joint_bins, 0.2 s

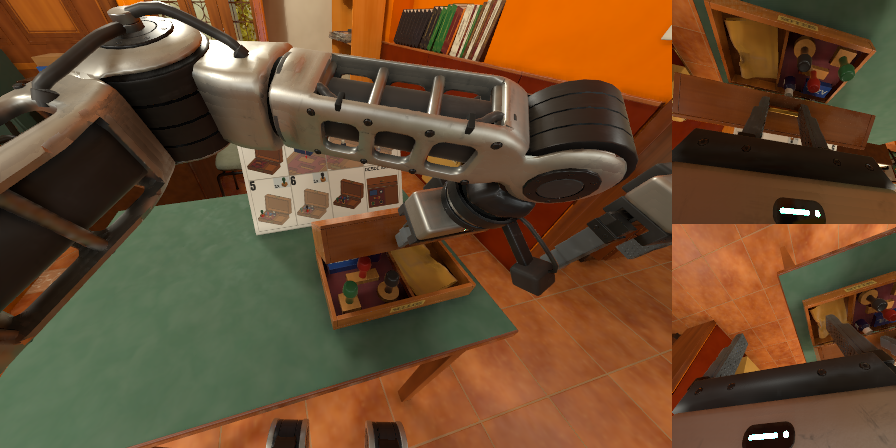R joints 101 90 -76 133 -79 98 -146, 315 -330 201, 20 4 -98, -18 98 0, 110. L joints 106 -12 -90 93 81 -99 119, 366 -120 177, 45 12 -89, -26 96 -1, 40. Torso joints 329. Base. Camera 123 1 427, 73 2 -68, 2 -100 0

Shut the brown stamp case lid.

128 128 128 128 128 128 128 255 127 123 125 129 126 127 135 87 128 128 128 128
